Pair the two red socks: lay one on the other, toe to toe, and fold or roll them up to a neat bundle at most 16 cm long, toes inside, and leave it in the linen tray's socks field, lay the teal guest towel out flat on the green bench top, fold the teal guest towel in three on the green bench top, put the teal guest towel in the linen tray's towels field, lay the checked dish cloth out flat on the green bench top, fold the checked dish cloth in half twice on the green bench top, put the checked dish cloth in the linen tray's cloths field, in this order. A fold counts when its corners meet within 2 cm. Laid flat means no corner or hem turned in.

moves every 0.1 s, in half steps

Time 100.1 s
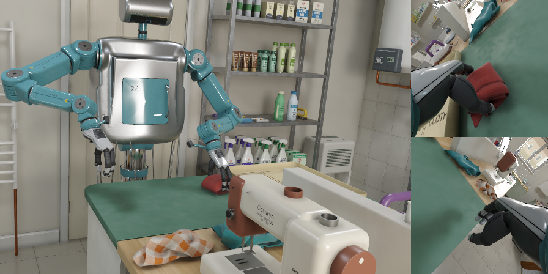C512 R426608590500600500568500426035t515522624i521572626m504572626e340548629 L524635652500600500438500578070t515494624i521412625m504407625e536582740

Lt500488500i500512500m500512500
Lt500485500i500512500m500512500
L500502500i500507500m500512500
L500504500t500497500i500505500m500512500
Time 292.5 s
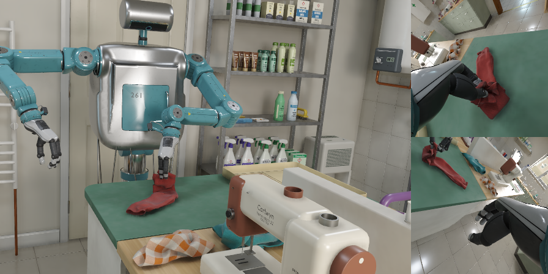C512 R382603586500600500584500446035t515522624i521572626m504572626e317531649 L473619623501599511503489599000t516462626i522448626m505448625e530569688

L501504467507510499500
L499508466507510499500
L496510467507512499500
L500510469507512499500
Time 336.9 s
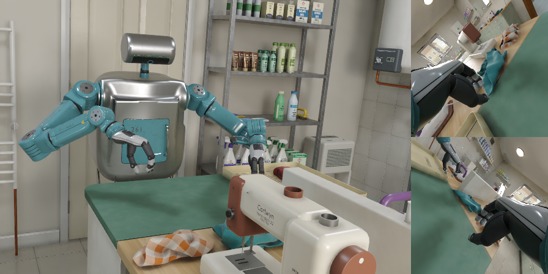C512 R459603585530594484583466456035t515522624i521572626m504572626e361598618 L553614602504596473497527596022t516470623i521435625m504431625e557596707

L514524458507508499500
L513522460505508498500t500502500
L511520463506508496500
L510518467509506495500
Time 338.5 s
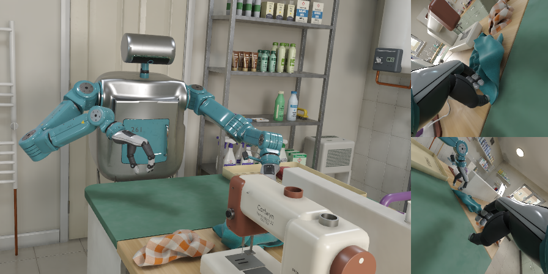C512 R459603585530594484583466456035t515522624i521572626m504572626e361598618 L560627581508600497510502599029t515475624i521432625m504431625e541582675

L508520497500502500500
L507522495499504502500
L507520495499504502500
L506520492499504502500
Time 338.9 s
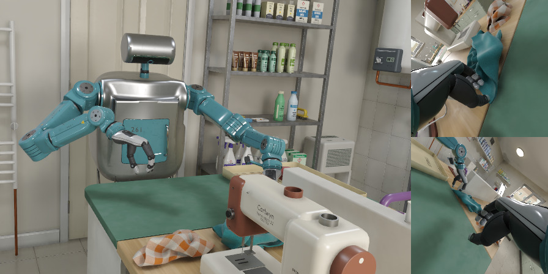C512 R459603585530594484583466456035t515522624i521572626m504572626e361598618 L561631580507600497512502599029t515475624i521432625m504431625e538581672

L504520495500504500500
L501512498
L503504499
hold
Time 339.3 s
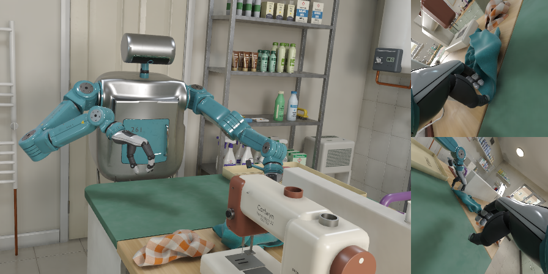C512 R459603585530594484583466456035t515522624i521572626m504572626e361598618 L562634580507600497514502599029t515475624i521432625m504431625e535578669

hold
hold
L500504500
L500506500
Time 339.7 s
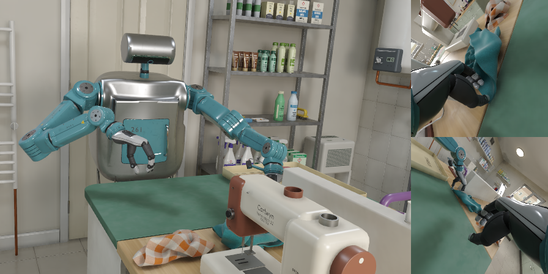C512 R459603585530594484583466456035t515522624i521572626m504572626e361598618 L562634580507600497514502599029t515475624i521432625m504431625e534577668

L500506500
L500506500
L500506500
L500506500
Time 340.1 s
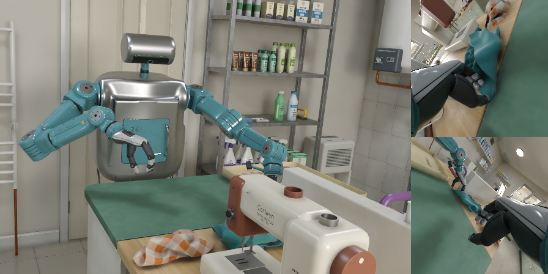C512 R459603585530594484583466456035t515522624i521572626m504572626e361598619 L562635580507600496514503599029t515475624i521432625m504431625e533576668

L500506500502500501500i501499500
hold
L499508502
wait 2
Lt500496500i500503500m500505500
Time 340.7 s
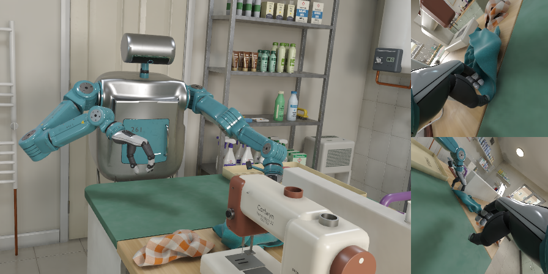C512 R459603585530594484583466456035t515522624i521572626m504572626e361598619 L562635580507600497514502599029t515475624i521432625m504431625e532575666

hold
Lt500495500i500504500m500505500
Lt500496500i500504500m500505500
Lt500496500m500505500
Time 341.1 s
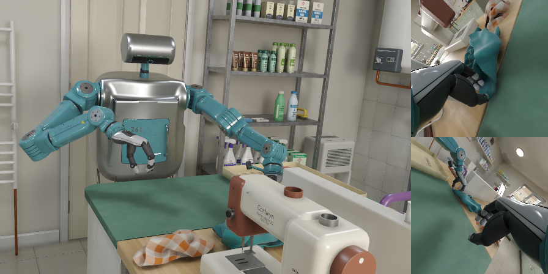C512 R459603585530594484583466456035t515522624i521572626m504572626e361598619 L562635579507600497514502599020t515471624i521435625m504436625e532575666

Lt500496500i500504500m500505500
Lt500496500i500504500m500505500
Lt500495500i500504500m500506500
Lt500495500i500504500m500506500
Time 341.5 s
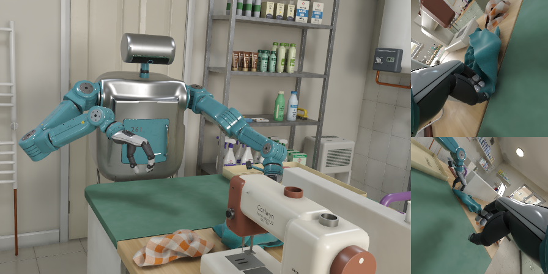C512 R459603585530594484583466456035t515522624i521572626m504572626e361598619 L562635579507600497514502599013t515468625i521439625m504441626e532575666

Lt501494499i500504500m500506499
Lt500493499i500505500m500507499
Lt500498499i500505500m500502499
L501508503i500505500
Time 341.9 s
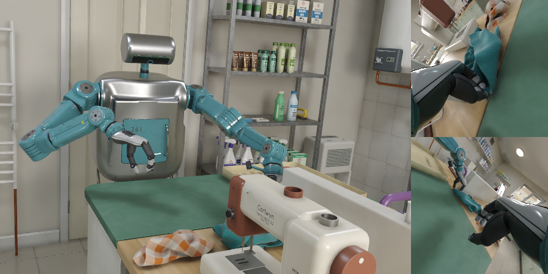C512 R459603585530594484583466456035t515522624i521572626m504572626e361598619 L562635579507600497514502599004t515464624i521444625m504446626e532575666

Li500505500
Li500506500m500499500
Li500506499
Li500507498
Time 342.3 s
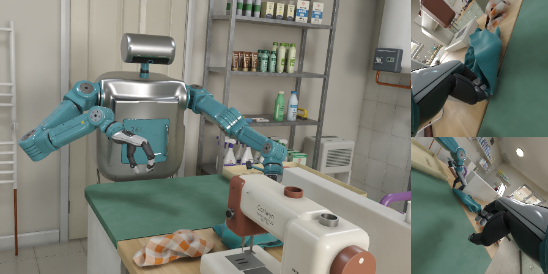C512 R459603585530594484583466456035t515522624i521572626m504572626e361598619 L562634579507600497514502599005t515466624i521448626m504445625e532575666

Lt501488496i499509496m500504498
Lt503476491i498515493m500508496
L501508503t504467485i498521489m501511494
Li499521489
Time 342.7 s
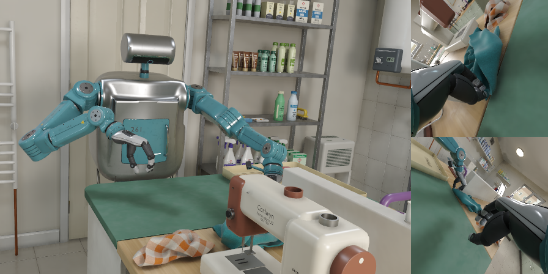C512 R459603585530594484583466456035t515522624i521572626m504572626e361598619 L562635580507600497514502599000t514464624i518449625m504448624e532575666

hold
hold
hold
L502500501499500502500e517522515
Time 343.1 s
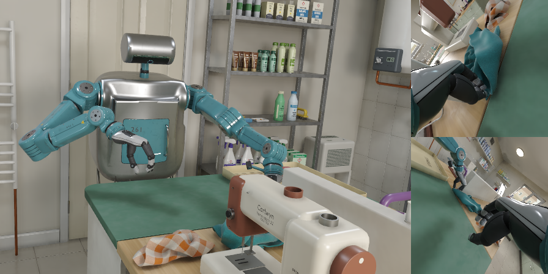C512 R459603585530594484583466456035t515522624i521572626m504572626e361598618 L562635580507600497514502599000t515464624i521449625m506448623e532575666

L502494505496500503500i498522489
L498488508496500503500m499508497
L495480511496502503500
L493476510496502503500t504469486m499508497
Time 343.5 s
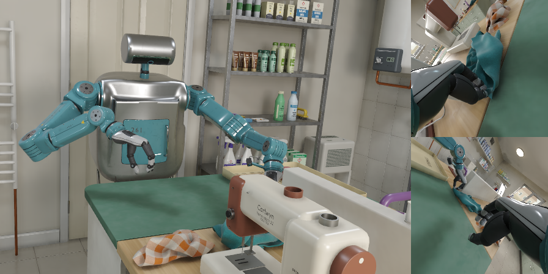C512 R459603585530594484583466456035t515522624i521572626m504572626e361598618 L562631581505600494515505599000t515464624i521450625m504450623e539582673

L493476510496500505500t504468485
L492476512493500505500i497522489m501507497
L490472515488500505500
L485470522488500505500t504467485
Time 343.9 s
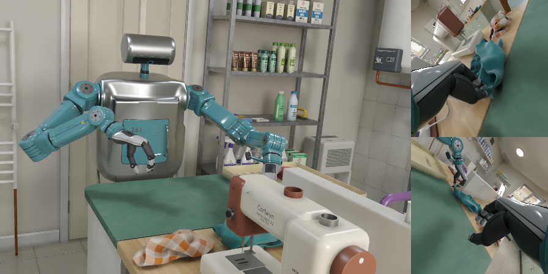C512 R459603585530594484583466456035t515522624i521572626m504572626e361598618 L559626584502599488514512598000t516464624i522450625m505452623e545587680

L481468526488502505500i497522489
L475466528488502505500
L471464528488502505500i497523488m499507496
L465462530488500505500
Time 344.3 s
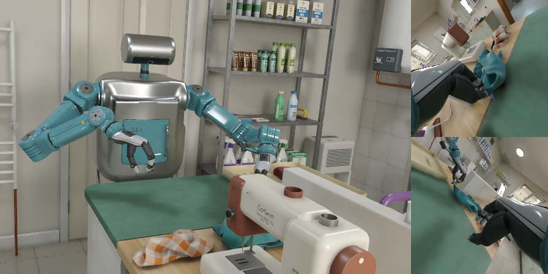C512 R459603585530594484583466456035t515522624i521572626m504572626e361598618 L554618589498598479515521597000t515464624i521450626m504452623e551592690

L466464528488500505500t504466484
L479480516i497524488
L493494505m501503499
hold
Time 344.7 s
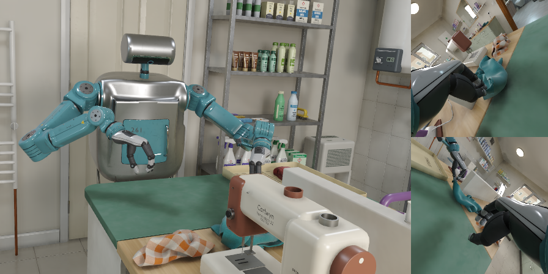C512 R459603585530594484583466456035t515522624i521572626m504572626e361598618 L550614592497597475514525596000t514459623i522449626m504456621e553595696

L500500500499500502500
hold
Lm501504498
R498500499498498499500 L497498501
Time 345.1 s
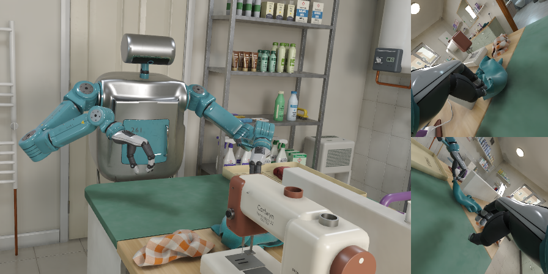C512 R459603585531594484583466456035t515522624i521572626m504572626e361598618 L550614593496597475514526596000t514459623i522449626m505456622e553595696

R482500500497494496500 L481482506493502501500
R465500503498490495500 L465464512488502501500
R458500504499490493500 L456454517486500502500
R458500504497488492500 L454452517486500502500
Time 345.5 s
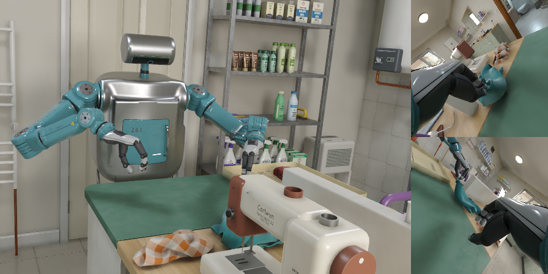C512 R452603586536592485584461463035t515522624i521572626m504572626e353597621 L542606595495594466514534593000t515459623i523449626m506456622e554596699

R460502505497488492500 L457450519484500501500
R462502504497488492500 L457448519483500503500
R465502503499488493500 L460446518485500504500
R467502504498488495500 L464444518486500502500
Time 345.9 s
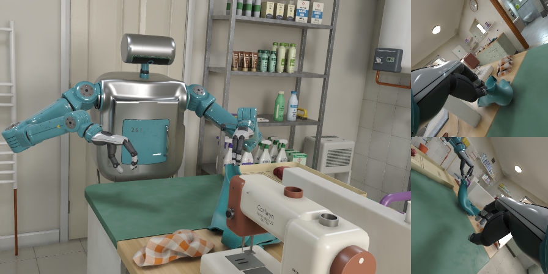C512 R444603587542590487585456471035t515522624i521572626m504572626e343594627 L534594599493589455513545588000t515459623i523449626m506456622e555598702

R471504506498488495500 L467442517486502502500
R473504509497488492500 L467440517485502504500
R476504508497488492500 L468442516485500504500
R480502510499488493500 L470446516484500501500
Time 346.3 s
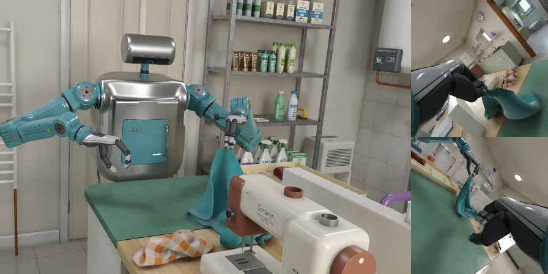C512 R439603589548587488585451480035t515522624i521572626m504572626e336591631 L527581602492583446512555583000t515458623i522449626m506456622e555597703

R481502511500488491500 L472446517483502503500
R483502512498488490500 L474446516482504505500
R483502512499488488500 L476444517480504504500
R483502512499488488500 L476440517481502502500
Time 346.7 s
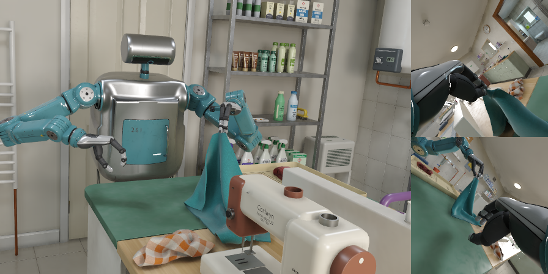C512 R436603592556583492582444488035t515522624i521572626m504572626e332592636 L521569606488575435513566574000t515458623i522449626m506456622e555597703

R483502512501488489500 L475436515480502504500
R485500513501488489500e493510519 L473434514480504504500
R485500513499488488500 L474436512480504504500
R484500514499490488500 L476434513480504504500
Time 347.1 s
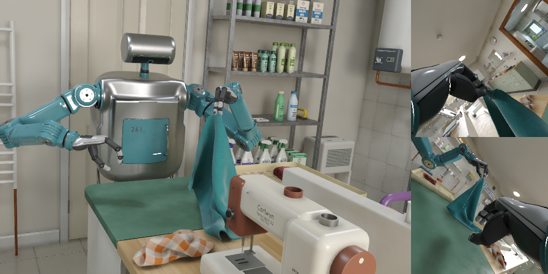C512 R433603594562578496578438494035t515522624i521572626m504572626e331594640 L516556608485566426512575565000t515458623i522450626m506456622e554596700

R486502515501488489500 L478436514480504504500
R487500514499488488500 L480434517480504504500
R488502512499488488500 L483434516480502504500
R489502513500490491500 L487438514481502502500
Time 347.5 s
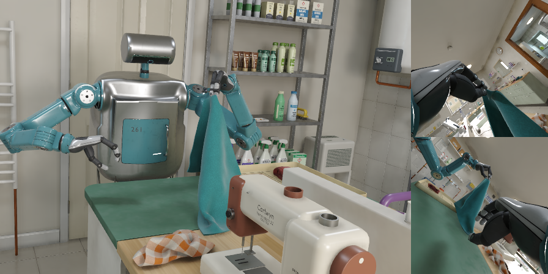C512 R430603598569572502572431502035t515522624i521572626m504572626e332600644 L511540611482553417511585552000t515458623i522450626m506456622e554594696

R494502508501494494500 L492460507
hold
hold
hold
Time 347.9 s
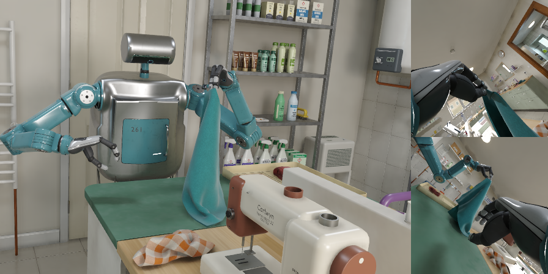C512 R429603599571570503570429503035t515522624i521572626m504572626e332602645 L511537612481550416511586549000t515458623i522450626m506456622e553592694

L500500500
hold
R500498500 L499496502
R500488500e508506502 L499486502e500488500
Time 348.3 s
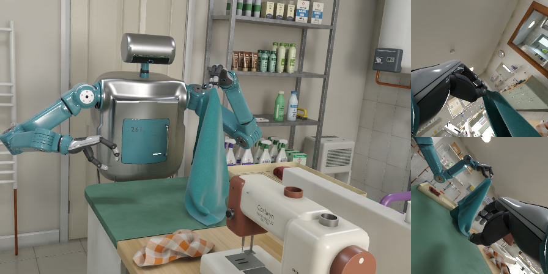C512 R429603598571571503571429503035t515522624i521572626m504572626e332602645 L511536612481550416511586549000t515458623i522450626m506456622e553592694

R499476502498500499500e519506507 L498472504498500499500e500474504
R499464502e522496509 L498462504e497462510
R499454502e523486507 L500454504e497452510
R498448499e521478503 L499450502t504473486e496448507
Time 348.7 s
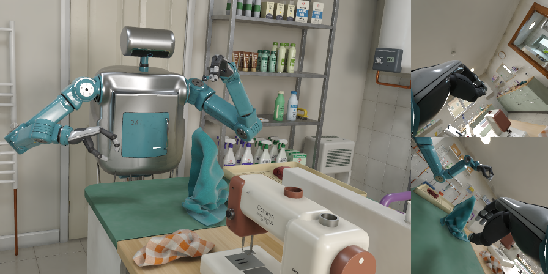C512 R429594599571570503570429504035t515522624i521572626m504572626e337601646 L510527613481550415512587548000t515457623i522453625m506455622e553584696

R498450499e517474502 L501452498e496450507
R502522501e498498508 L500522500e496516513
R502542501e487520500 L500542500i497518490e503542499
hold
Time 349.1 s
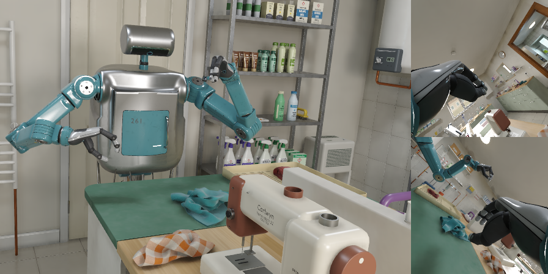C512 R429596599571570503570429503035t515522624i521572626m504572626e337600647 L511529612481550415511587549000t515457623i522452625m506455622e553584697

hold
hold
hold
hold
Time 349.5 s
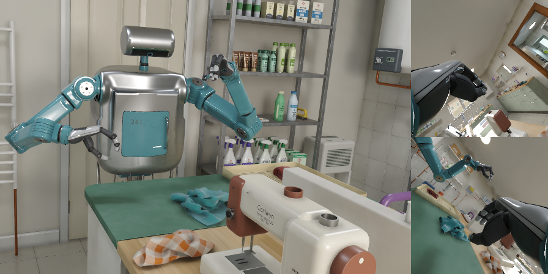C512 R429595599571570503570429504035t515522624i521572626m504572626e337600646 L510528613481550415511587548000t515456623i521452625m506455622e553583696

L501502498
hold
R518504495500504504500t500498500i500503500m500502500 L508514506505502498500t503478489i498515493m499503499
R547514485503514512500 L522540513513504495500t501495497i500498499m499491502
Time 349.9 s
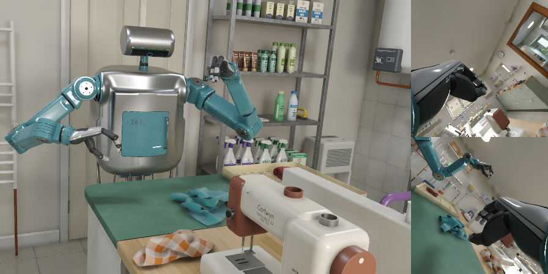C512 R432596598569572501572431501037t515521624i521573626m504573626e337600646 L511530613481552417513585551000t515456623i521451625m506455622e554583697

R568520480505522518500 L531560518521506494500t500517502i501481501m499477504
R575520479504524520500 L533568518523508494500t500525503i500478501m499473504
R575518479502524519500 L531570515523508494500t500525503i500482501m499479502
R574518476502524519500 L531570515523508494500t500514501i499488500m499489500
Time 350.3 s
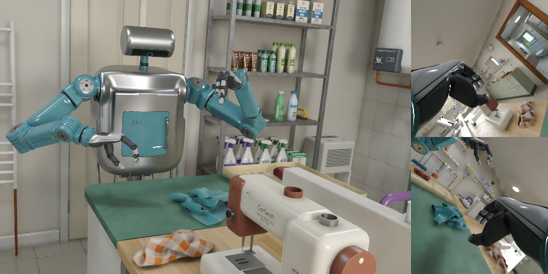C512 R447601593558581493580442486039t515520624i521575626m504574626e342597636 L518546617480566428520575563034t515478625i521430626m504429626e559584709

R573516478505524518500 L530568517523508494500t500505499
R573514478505524518500 L527564518523508493500
R572516480504524520500 L525562517523506494500e508502529
R571516481502524519500 L523564516523506494500
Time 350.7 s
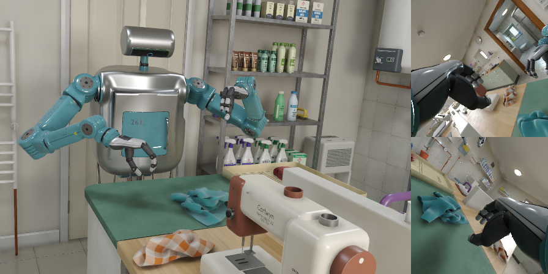C512 R462605588544589488584454471039t515520624i521575626m504574626e357599627 L524560622480578441527562573040t515481624i521426626m504426625e562584717

R573516482502524519500 L524564514523508494500
R571514481504524520500 L528566516523508493500
R570516480505526518500 L529570514521508493500
R568516480508528515500 L524570510518512491500
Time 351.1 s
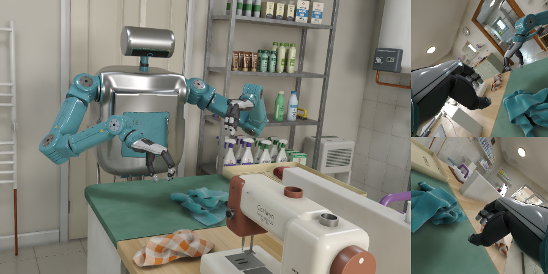C512 R477609583529594485582467454039t515520624i521575626m504574626e377601622 L530575625481588455535548580040t515481624i521425626m504426625e563584723

R568516480509528513500 L521568508516514490500
R568516480509528513500 L524568510518514491500
R566516479510528512500 L527568513518512491500
R565514481510528512500 L527568513516512490500
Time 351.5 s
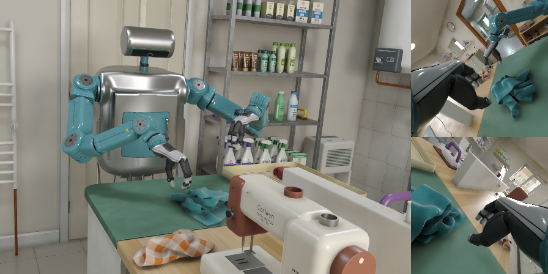C512 R490612578518598488573479436039t515520624i521575626m504574626e397598621 L535590628484593468546536581040t515481624i521425626m504426625e562586725

R564512482510530512500 L526570510515514492500
R564514482510530512500 L524572510517514493500
R562516483510528512500 L524574510518514491500
R560518482510528512500e587438513 L524572510516514490500
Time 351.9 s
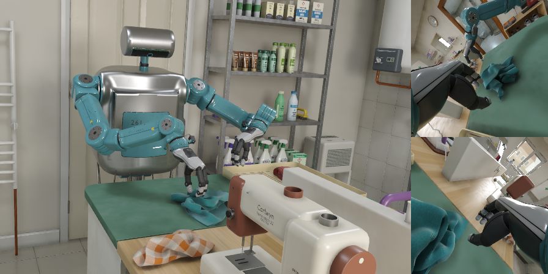C512 R503615575507600494560491420039t515520624i521575626m504574626e417590623 L541606630487597481557523579040t515481624i521425626m504426625e561587724

R545514486506522510500 L518554509512510493500
R521506493 L509526504
hold
L498500499501500498500
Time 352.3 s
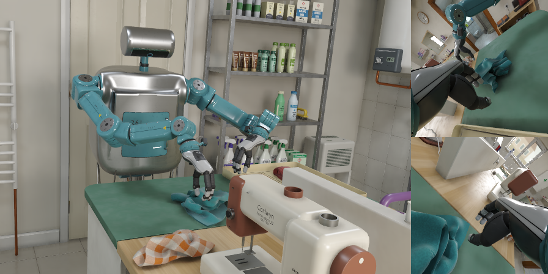C512 R507617573503600495554494416039t515520624i521575626m504574626e426583625 L543611631489598486560518578040t515481624i521425626m504426625e561588723

hold
R500500500
R501500498502502501500t500501500i500499500m500499500e500492496 L497500496500492500500t500499501i500501500m500501500
R502504496 L490504488503480499500
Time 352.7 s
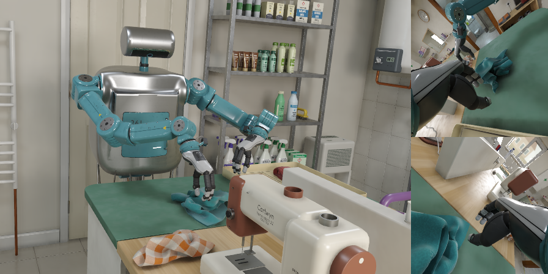C512 R508617573503600495554494416039t515520624i521575626m504574626e426582624 L542611631490598486558517579040t515481624i521426626m504426625e561588723

R504506495502502501500e505484498 L488508483505472498500t500499500
R506506496504500502500 L487510480505470498500
R506504496 L487510480505468498500
R505508498502502501500e507486499 L486512482505468498500
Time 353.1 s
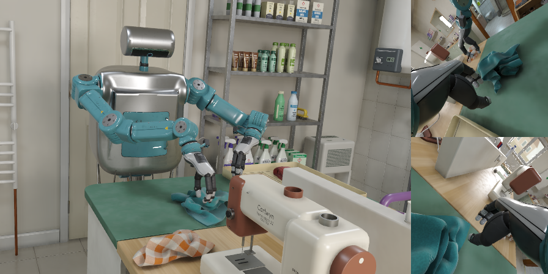C512 R509618572502600497553497415038t515521624i521574626m504573626e428579624 L540614627495599489537512592038t516480624i521426626m504427625e560589722

R504508497502502501500 L486512482505470498500
R503506495502502501500 L488512483504470497500
R505508498504502502500e513484502 L487514485504468497500
R505508498 L487514485505468498500
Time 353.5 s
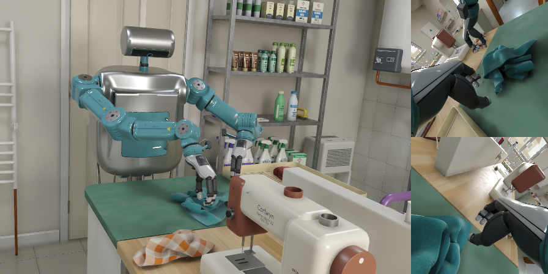C512 R510620572501600499551499414038t515521624i521574626m504573626e430576625 L537617624499600492515509599038t516480624i521426626m504427625e558592719

R503508495502502501500 L487514485504470500500
R503510495502502501500 L489512486504470500500
R502512496e511486505 L491514487505470498500
R504512497 L493514488504472500500
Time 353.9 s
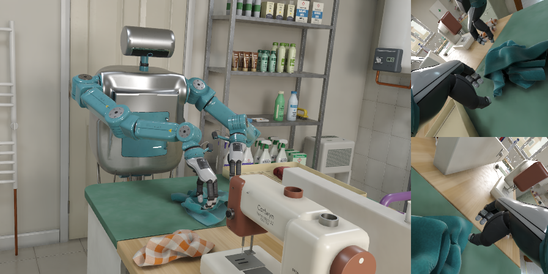C512 R510622571500600500551500414038t515521624i521574626m504573626e432573626 L535620621500600495492505600038t516480624i521426626m504427625e555595714

R504512497500502500500 L493516488503474499500
R504514500e509494504 L492518489503474499500
R503514499 L492518489504474502500
R500516496500502500500 L494520490504476502500
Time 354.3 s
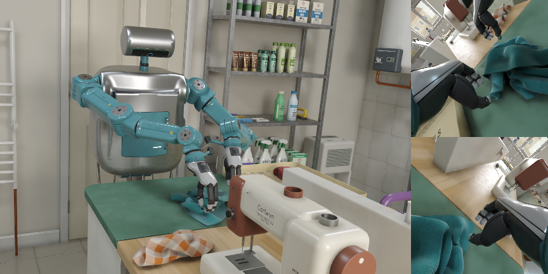C512 R511625570500600500550500413038t515521624i521574626m504573626e434572627 L533624618500600498473502596038t516480624i521426626m504427625e551598709

R504516497 L493520492503476499500
R504514500 L493520492503474499500
R504512502 L496514494502480501500
L497506496502490501500
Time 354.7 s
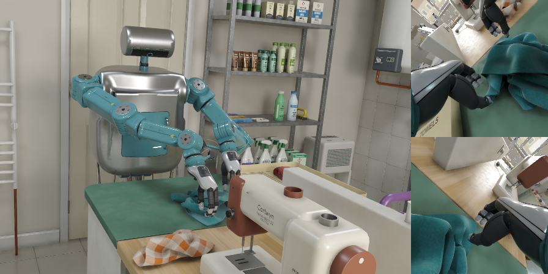C512 R511628570500600501549501413038t515521624i521574626m504573626e437572629 L532627617500600500458501591038t516480624i521426626m504427625e547601705

hold
hold
hold
R502512501 L501512503500502500500
R505522503e520492519 L500524504
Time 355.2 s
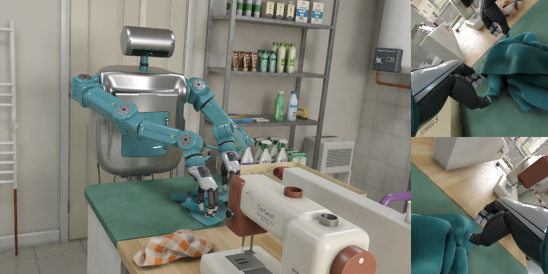C512 R511629570500600501549500413038t515521624i521574626m504573626e438571630 L532628617500600500458500591038t516480624i521426626m504427625e546601705

R505528507 L499530506
R502524505 L497528505
R500516504 L496518503
R499504502499500502500
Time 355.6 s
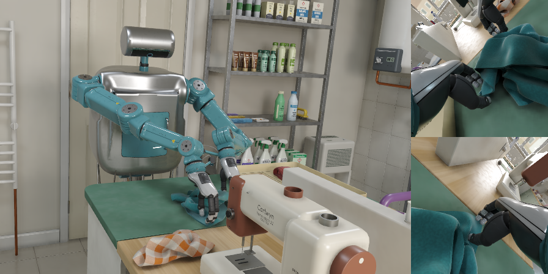C512 R512634571500600501549500413038t515521624i521574626m504573626e441571633 L532633618500600500458500591038t516480624i521426626m504427625e546603707

R502500501 L500502500500502500500
L500500500
hold
hold
R500502500 L500502500
